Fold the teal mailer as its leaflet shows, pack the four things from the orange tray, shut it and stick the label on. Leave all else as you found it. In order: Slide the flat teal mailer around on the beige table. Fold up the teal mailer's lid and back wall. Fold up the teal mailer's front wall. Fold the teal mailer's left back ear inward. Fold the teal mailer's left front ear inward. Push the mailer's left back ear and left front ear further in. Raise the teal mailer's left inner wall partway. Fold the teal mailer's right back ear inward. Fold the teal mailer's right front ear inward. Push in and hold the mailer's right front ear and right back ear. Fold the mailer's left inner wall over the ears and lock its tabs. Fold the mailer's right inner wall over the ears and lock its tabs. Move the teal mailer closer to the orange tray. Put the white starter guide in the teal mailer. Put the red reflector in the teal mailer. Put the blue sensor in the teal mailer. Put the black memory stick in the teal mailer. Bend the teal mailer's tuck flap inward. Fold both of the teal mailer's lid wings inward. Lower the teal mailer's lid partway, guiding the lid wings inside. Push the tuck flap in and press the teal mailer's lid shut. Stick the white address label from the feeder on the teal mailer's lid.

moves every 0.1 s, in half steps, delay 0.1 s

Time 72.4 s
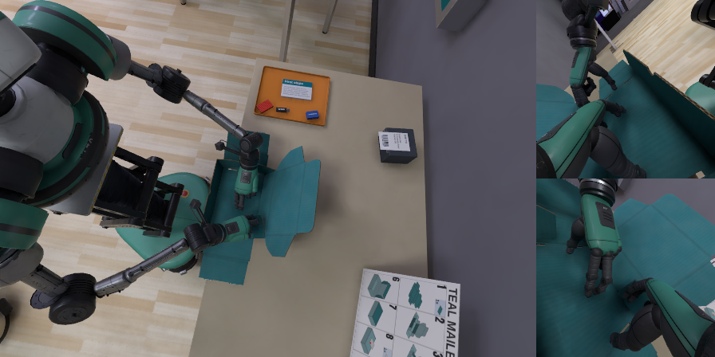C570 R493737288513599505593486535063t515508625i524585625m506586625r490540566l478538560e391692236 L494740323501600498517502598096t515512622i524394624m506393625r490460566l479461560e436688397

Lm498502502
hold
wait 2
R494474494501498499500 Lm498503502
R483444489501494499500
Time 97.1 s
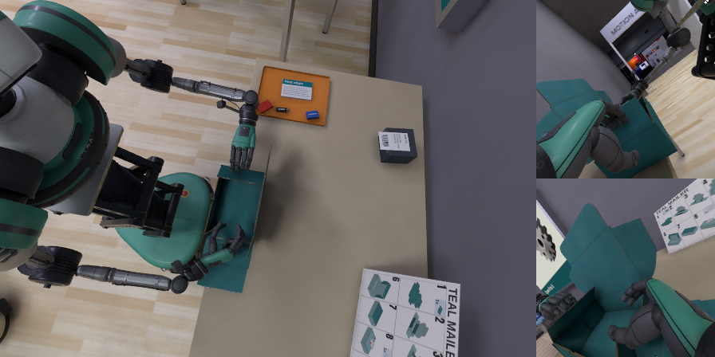C570 R483726286521525595597483483048t523516625i523578625m506578625r490541566l479539559e370700256 L489722343490580441514559579056t515486624i521416626m504414626r488419622l472417609e421692406

Rt482498498 L504546507482500505500i500502499
Rt481498498 L504544507486500503500i500504499m500508499
Rt481497498 L503536503503500500500i500506500m500509499
Rt480497498 L500530494523500497500i500507500m500510499
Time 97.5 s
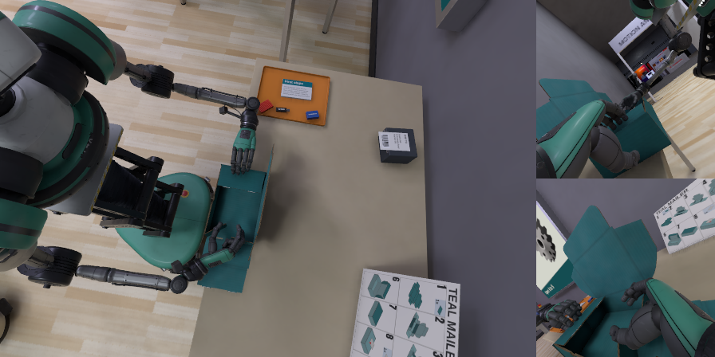C570 R483725286521525595597483483046t520517624i523578625m506578625r490541566l479539559e370700255 L489729343489572431513570571059t515487624i521414625m504412626r488417621l472417609e422693403

Rt480496498 L498530490537498496500i500509500m500512499r500503500
Rt480496498 L498534487538498498500i500511500m500514499
Rt480495498 L498540487531500499500i500512500m500516500r500504500
Li499513500m500517500
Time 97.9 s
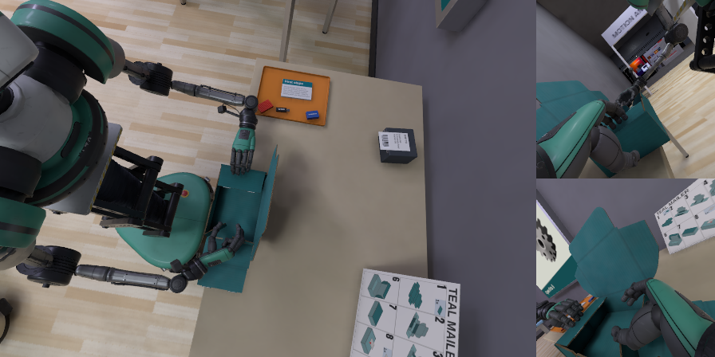C570 R483725286521525595597483483046t517517624i523578625m506578625r490541566l479539559e371700255 L490727343493581442515558580059t515487624i521414625m504412624r488418621l472417609e421692406

Rt480494498 Li499514500m500518500
Rt480494497 Li499514500m500519500
Rt479494497 Li499515500m500520500r499502501
L500544492i499515500m500521499
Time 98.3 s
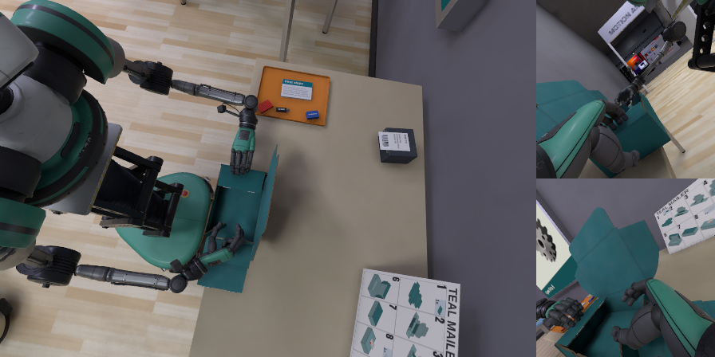C570 R483725286521525595597483483046t517517624i523578625m506578625r490541566l479539559e370700255 L489727343493582443516558580057t515487624i521416625m504414624r488420621l472417609e422692406

Rt478493497 L500534492516500504500i499516500m500521499
Rt478492497 L501524490514500505500m500521499
L503514489511500505500i499514500m501520499r501499500
Rt478491497 L503510489509500503500m501518498r501498499
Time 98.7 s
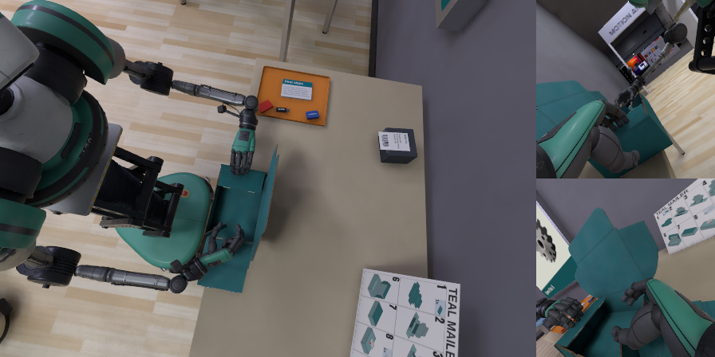C570 R483725286521524595597483483046t517517624i523578625m506578625r490541566l479539559e370700255 L489725341491582443515558580048t515487624i521424626m504422625r487421622l472417609e422692405

Rt477491496 L502512483
R500514500 L500512480507500501500i500504499m500511498
R500504500 L500510480504500501500i500500499m500507499
R500494500 L501504484i500496500m500502501
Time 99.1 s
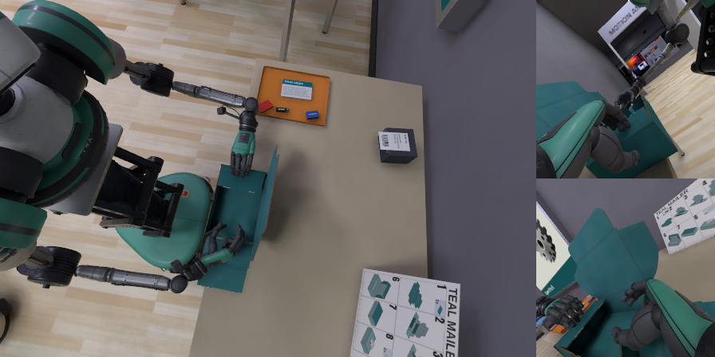C570 R483724286521525595597483483048t513516624i523578625m506578625r490541566l479539559e370700255 L489724338490582443516558580039t515487624i521431625m505433623r488419621l472417609e422693405

R500484500t480492497 L503498491501500501500i500492500m499497502
R497478497496500499500 L503494497i500491500m499494503
R494470494489502500500t490492498 Lm499492502
R491462489476504505500t495496499 Li500496500m500492501
